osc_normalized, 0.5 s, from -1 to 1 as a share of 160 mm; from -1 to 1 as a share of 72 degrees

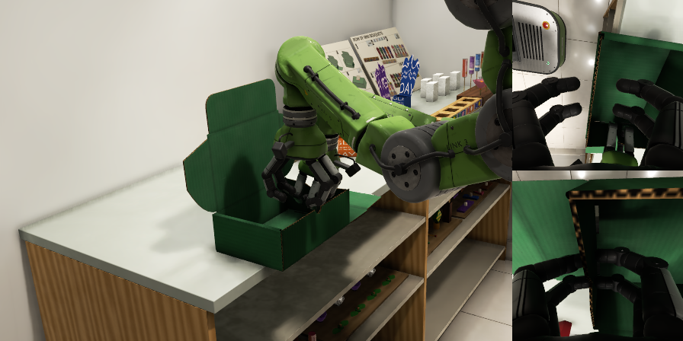R 560 -97 827, 23 -5 -97, -4 100 -7, 0, tips 16 -10 128, 18 4 128, -18 2 127, -18 -13 128. L 471 68 910, 4 0 -100, 99 15 4, 40, tips 18 28 131, 18 -28 131, -18 -28 131, -18 27 130. Base. Camera -118 853 1297, 63 -71 -31, -76 -64 -7

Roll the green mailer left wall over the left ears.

[0.000, 0.000, 0.000, 0.000, 0.000, 0.000, 1.00, 0.000, 0.000, 0.000, 0.000, 0.000, 0.000, 0.000, 0.002, 0.009, 0.000, 0.000, 0.006, -0.020, -0.035, -0.026, 0.006, 0.014, -0.055, 0.37, 0.000, 0.000, 0.000, 0.000, 0.000, 0.000, 0.000, 0.000, 0.000, 0.000, 0.000, 0.000, 0.000, 0.000, 0.000]
